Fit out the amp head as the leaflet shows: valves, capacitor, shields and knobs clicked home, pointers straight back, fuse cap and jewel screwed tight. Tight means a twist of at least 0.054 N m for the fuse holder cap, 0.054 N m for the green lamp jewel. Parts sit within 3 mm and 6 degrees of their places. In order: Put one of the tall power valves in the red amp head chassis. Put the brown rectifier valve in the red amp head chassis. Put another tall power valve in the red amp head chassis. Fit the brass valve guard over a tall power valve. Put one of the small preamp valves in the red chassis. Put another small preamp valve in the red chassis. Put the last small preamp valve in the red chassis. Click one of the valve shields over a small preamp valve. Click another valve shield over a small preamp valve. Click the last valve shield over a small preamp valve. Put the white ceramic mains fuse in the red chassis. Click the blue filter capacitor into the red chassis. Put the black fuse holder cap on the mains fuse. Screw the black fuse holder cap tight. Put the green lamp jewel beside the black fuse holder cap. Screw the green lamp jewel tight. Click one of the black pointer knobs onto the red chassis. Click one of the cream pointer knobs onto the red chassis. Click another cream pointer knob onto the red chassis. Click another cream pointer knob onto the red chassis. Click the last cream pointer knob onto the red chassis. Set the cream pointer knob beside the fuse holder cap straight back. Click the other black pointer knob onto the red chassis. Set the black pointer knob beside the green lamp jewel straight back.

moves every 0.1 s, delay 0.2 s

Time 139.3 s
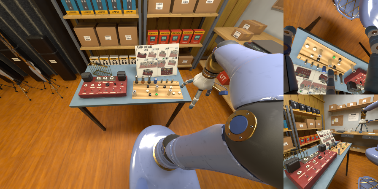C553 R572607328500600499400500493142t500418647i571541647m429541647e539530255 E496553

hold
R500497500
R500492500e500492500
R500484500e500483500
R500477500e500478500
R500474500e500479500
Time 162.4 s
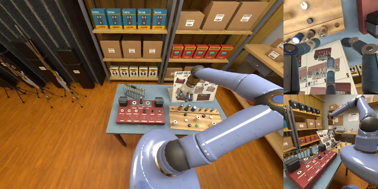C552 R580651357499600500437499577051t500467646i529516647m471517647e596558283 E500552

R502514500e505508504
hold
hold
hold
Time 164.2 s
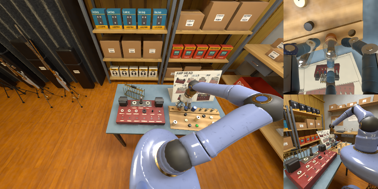C552 R586679356500600499436500577051t500467646i529516647m471517647e603571291 E500552

R500500499
hold
Rt500502500i497499500m503498500
Rt500504500i495498500m505497500
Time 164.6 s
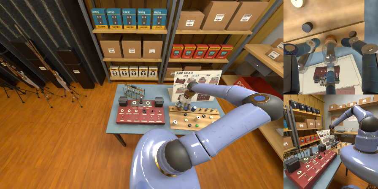C552 R586680356500600499436500577051t500467646i529516647m471517647e604572292 E500552

Rt500504500m505497500
Rt500504501i496497500m505497500
Rt500504501i496497500m505497500
Rt500505500i496497500m505497500
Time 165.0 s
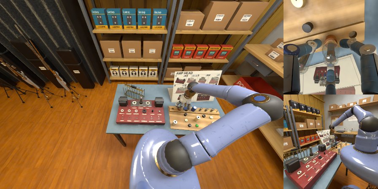C552 R586680356500600499436500577041t500471646i525515647m476514647e604572292 E500552

Rt500506500i495498500m505497500
Rt500504500i499500500m501500500
Rt500507497i491495496m510495495
Rt500513494i483490491m518490490
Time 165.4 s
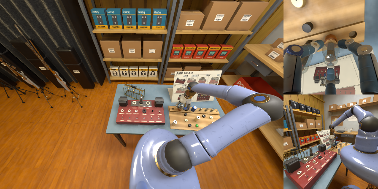C552 R586680356500600500436500577033t500475647i522512647m479512648e604572292 E500552

Rt500517491i477487487m524486486
Rm522487488
hold
Rt500516493
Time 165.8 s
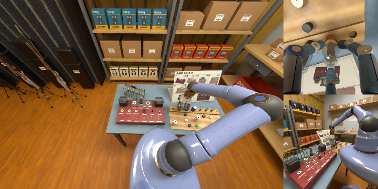C552 R586680356500600499436500577030t500477646i521512646m481512646e604572292 E500552

hold
R500498500
R500488500500499500500
R499476500
R496462500500497500500e494483487
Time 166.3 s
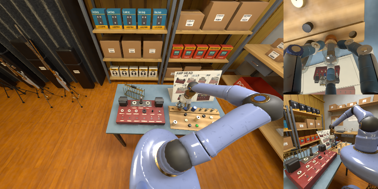C552 R586680356500600499436500576030t500477646i521512646m481512646e603572291 E500552

R492453501500494500500e492481485
R485450502500492501500
R476450504500491501500
R465457505499490500500
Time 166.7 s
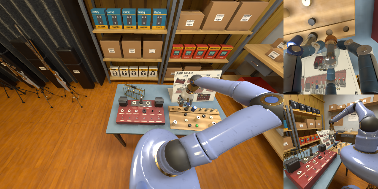C552 R583663356500600500431500572029t500477646i520512646m482511646e601565286 E500552

R456465505499489500500e484486506
R449475506500488501500e486491512
R446482507500488501500e484493518
R444491507500488500500e483497524
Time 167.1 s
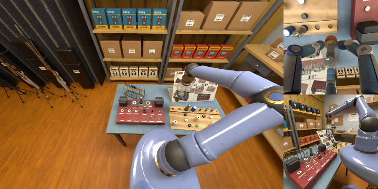C552 R568646358500600500421500561028t500477646i520512646m482511646e594557285 E500552

R442497507500488500500i480488489m520487488e483500527
R442501507500488501500
R444505507500489501500
R445511507500490501500
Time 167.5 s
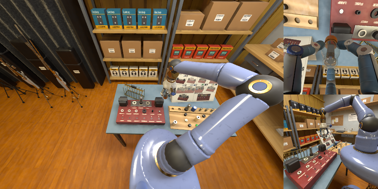C552 R543643361501600500411501546028t500477646i520511646m482511646e586555295 E500552

R448518506500490501500e479512535
R456527505500491501500e482517534
R467533504501493501500e485518530
R481532502501495501500e491516522
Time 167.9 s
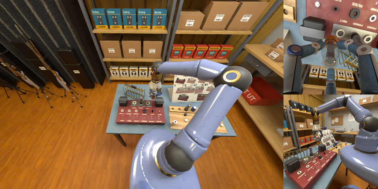C552 R521649364500600499405501531028t500477646i520511646m482511646e576557309 E500552

R492526501e496512513
R499514500e499507506
R500504500
R501500500500500500500
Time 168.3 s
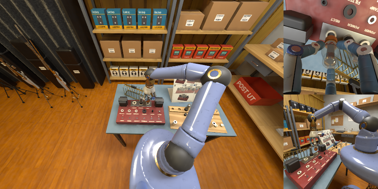C552 R513661365500600500403500526028t500477646i520511646m482511646e572564320 E500552

hold
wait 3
Ri481487490m519486489
hold
hold
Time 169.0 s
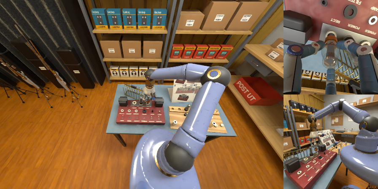C552 R513662365500600500403500526028t500477646i520511646m481511646e572565320 E500552

R500500500
R499502499500500499500
R499503498
R499504498499500499500
R500504498
R500503498
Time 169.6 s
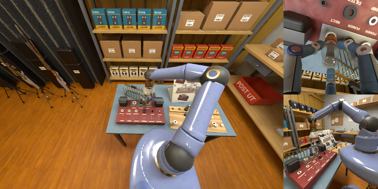C552 R513663365501600500403501526028t500477646i519511646m481511646e571565320 E500552

R499503499500500499500
R499503500
R500503502
R501502502
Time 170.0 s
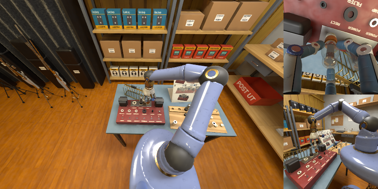C552 R513664364502600499403502526028t500477646i519511646m481511646e570566322 E500552

R501502501
R500503500
R500505499
R500505499
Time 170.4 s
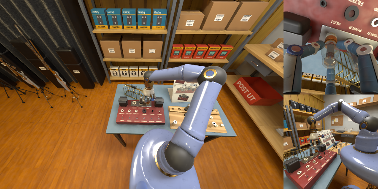C552 R513666365502600499403502526028t500477646i519511646m481511646e570566322 E500552

R500506499
R500507500
R500507500
R500508499
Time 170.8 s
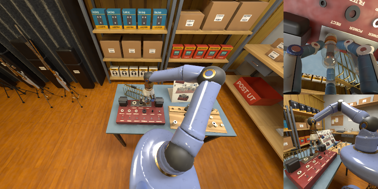C552 R513667365502600499403502526028t500477646i519511646m481510646e570567323 E500552

R500509499
hold
hold
R500500499
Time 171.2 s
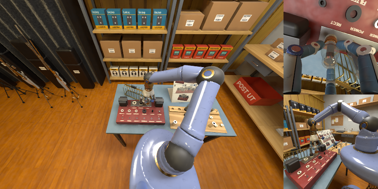C552 R513669365502600499403502526028t500477646i519511645m481510646e569568324 E500552

R500496499
R500496499
Rt500517492i482487489
hold
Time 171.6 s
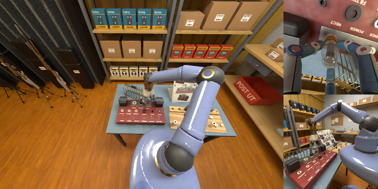C552 R513668365502600499403502526029t500477646i519511646m481510646e570567323 E500552

hold
R500498499t500509496i491493495m510493495
Rt500500501i499500500m501500500
Rt500499500i501500500m499500500
R501497500t500499500i501501500m499501500
R501495500t500499499i502501499m499501499
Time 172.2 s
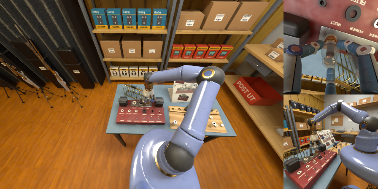C552 R513668365502600499403502526030t500476647i520511646m480511646e570567323 E500552

R500491500t500498499i502501499m499501499
R500482500t500494500i505503500m494503500e503495494
R501473499t500494500i505503500m494504500
R509465499500501500500t500497500m496503500
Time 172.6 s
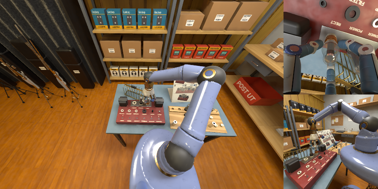C552 R513666365502600499403502526036t500473646i523513646m478513646e570566322 E500552

R519462498499503500500i501501500m499501500
R535471496499505500500t500501500e520486472
R548484494500508500500e526491469
R556492494500510500500e527493468
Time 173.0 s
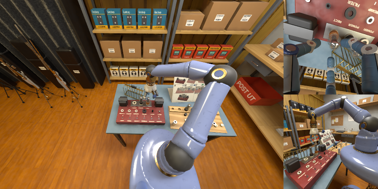C552 R517652364502600499404502528047t500468646i527516646m473516646e573560315 E500552

R557495494500511500500e525495469
R556497494500512500500
R556499494499512500500
R556500493500512500500
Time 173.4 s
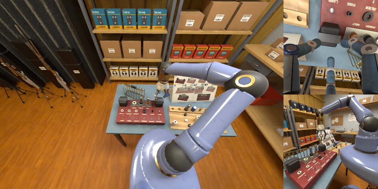C552 R539647362501600499409501540046t500469646i527516646m473516646e584557301 E500552

R556501494500513500500e516502474
R556501494500513500500e516505477
R556503494500512500500e515505480
R556506493500512499500e513506483
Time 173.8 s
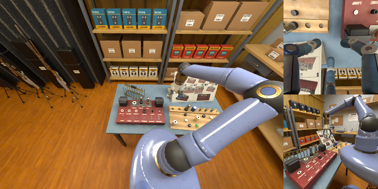C552 R563647359500600499418500557046t500469646i527516646m473516646e592556289 E500552

R555509494500511499500e513509486
R551514495500509499500e514512490
R543519495500508499500e514513494
R529523496500506499500
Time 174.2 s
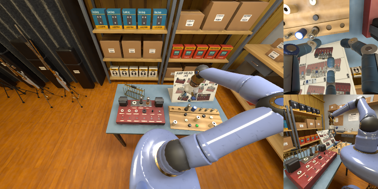C552 R587649356499600499429500570046t500469646i527516646m473516646e598559281 E500552

R516522498501504499500
R506514500
hold
hold
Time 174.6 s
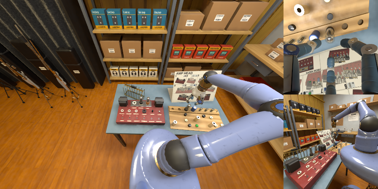C552 R600659355499600500435500576046t500469646i527516646m473516646e603565280 E500552

hold
hold
R500510501
R500522501
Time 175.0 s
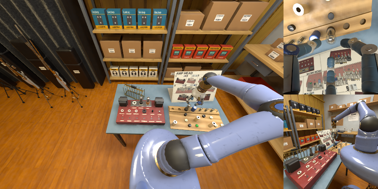C552 R601660355500600500436500577046t500469646i527516646m473516646e603565280 E500552

R500531501
R499533500e508517509
R500532500500500500500
R500529499
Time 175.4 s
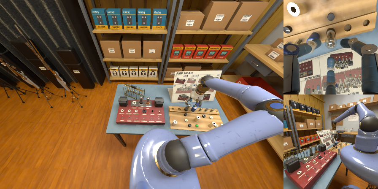C552 R601668355500600500436500577046t500469646i527516646m473516646e605569283 E500552

R500523500
R500516500
R500508500
hold
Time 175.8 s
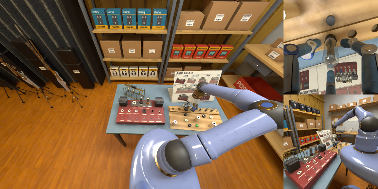C552 R601680355500600500436500577046t500469646i527516646m473516646e607575286 E500552

R500500500
hold
Rt500502500i499499500m502499500
Rt500505500i497498500m504498500
Rm504497500
Rt500505500i497498500m504497500
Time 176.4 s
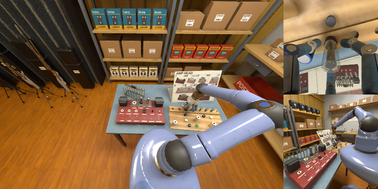C552 R601683355500600500436500577045t500470646i527516646m473516646e608576287 E500552

Rt500504500i497498500m504497500
Rt500504500i497498500m504498500
Rt500504500i497498500m504498500
Rt500504500i497498500m504498500
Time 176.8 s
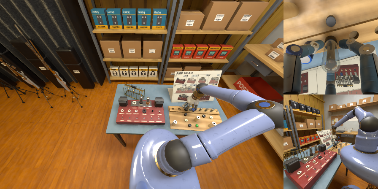C552 R601682355500600500436500577034t500476646i523513646m478512646e608576287 E500552

Rt500502500i497498500m504498500
Rt500499500i497498501m500500499
Rt500504499i497498499m505497498
Rt500511495i489494494m513492493
Rt500514494i486492492m517490492
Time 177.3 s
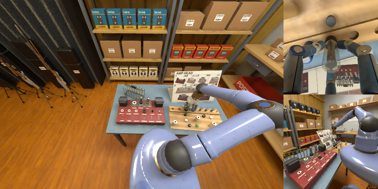C552 R601682355500600500436500577028t500479647i520511647m481511647e608576287 E500552

Rm515491492
Rt500512495
hold
Ri486492493
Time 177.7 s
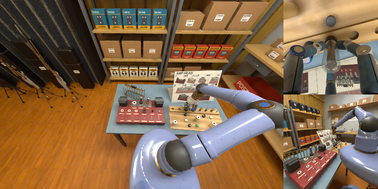C552 R601683355500600500436500577025t500481646i519511646m483510646e608576287 E500552

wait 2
R500488500
R499476500e496489493
R497463500e494483489
R496455500i485492493m515490492e491479488
R492450500499499500500t500514493i483491491m517489490e487476489
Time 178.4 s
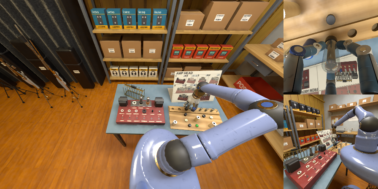C552 R600677355500600500436500577025t500481646i519511646m483510646e607573285 E500552

R487448501t500516492i481489489m519488488e485476490
R480450502500499501500t500517492i480489489m520487488
R474452503500499501500
R466458503
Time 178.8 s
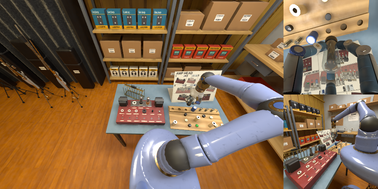C552 R597657355500600500435501576024t500481646i519511646m483510646e602563281 E500552

R459464504499499500500e481482502
R453473504
R449481505500498501500
R445488506
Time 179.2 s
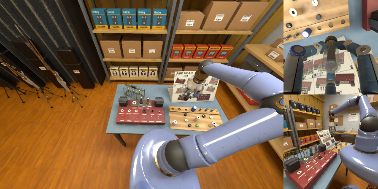C552 R584639357501600500434500575024t500481646i518511646m483510646e593554279 E500552

R444493505e483493517
R444497505499499501500
R445499505
R445500505500499501500
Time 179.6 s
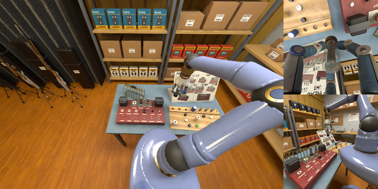C552 R561633359501600500433500574024t500481646i518511646m483510646e585549284 E500552

R444500505e480498523
R444500505500498500500e480501525
R446500505e479502525
R445500505501499501500t500514494i483490491m517489491e476503525
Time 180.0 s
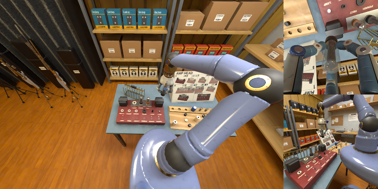C552 R537633361500600499432501573024t500481646i518511646m483510646e576547294 E500552

R445501505501499501500t500512494i485491492m515491492e475505525
R444503505t500514494i483490491m517490491e473507527
R445505505500499501500t500516492i481489489m519488489e472509528
R447510505i480488488m520488488e471512528
